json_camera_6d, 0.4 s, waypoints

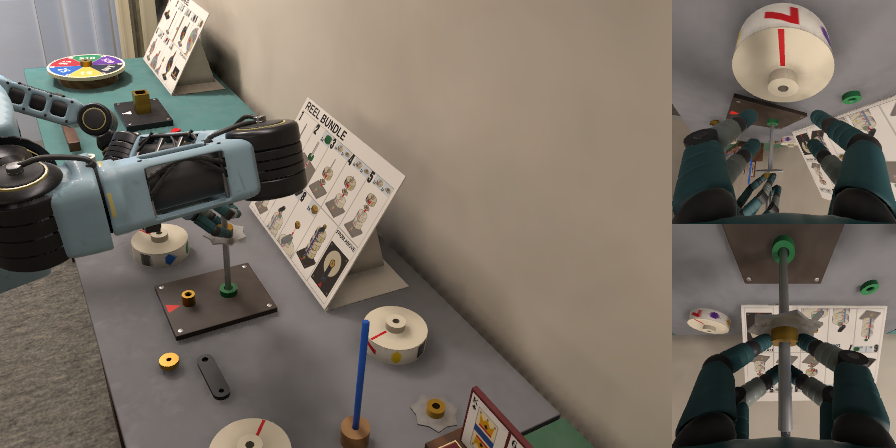R -194 -8 1100, 60 42 68, -48 -49 73, 23, tips 19 -19 131, 19 20 131, -19 6 126, -19 -6 126. L -362 -23 1252, 54 84 10, 53 -43 73, 55, tips 18 35 131, 19 -36 131, -19 -35 131, -19 35 131. Base. Camera 768, 5 -84 -53
{"right": {"position": [-0.194, -0.008, 1.100], "rotation": [-0.643, 0.760, 0.089, -0.480, -0.491, 0.727], "gripper": 0.023, "thumb": [0.019, -0.019, 0.131], "index": [0.019, 0.020, 0.131], "middle": [-0.019, 0.006, 0.126], "ring": [-0.019, -0.006, 0.126]}, "left": {"position": [-0.362, -0.023, 1.252], "rotation": [-0.653, 0.341, 0.676, 0.532, -0.428, 0.730], "gripper": 0.055, "thumb": [0.018, 0.035, 0.131], "index": [0.019, -0.036, 0.131], "middle": [-0.019, -0.035, 0.131], "ring": [-0.019, 0.035, 0.131]}, "base": [0.000, 0.000, 0.000]}

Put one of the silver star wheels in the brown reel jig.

{"right": {"position": [-0.199, 0.055, 1.139], "rotation": [-0.644, 0.760, 0.088, -0.482, -0.492, 0.725], "gripper": 0.008, "thumb": [0.019, -0.006, 0.126], "index": [0.021, -0.002, 0.122], "middle": [-0.019, -0.001, 0.123], "ring": [-0.019, 0.000, 0.123]}, "left": {"position": [-0.362, -0.023, 1.252], "rotation": [-0.653, 0.341, 0.676, 0.532, -0.428, 0.730], "gripper": 0.055, "thumb": [0.018, 0.036, 0.131], "index": [0.019, -0.036, 0.131], "middle": [-0.019, -0.035, 0.132], "ring": [-0.019, 0.035, 0.132]}, "base": [0.000, 0.000, 0.000]}
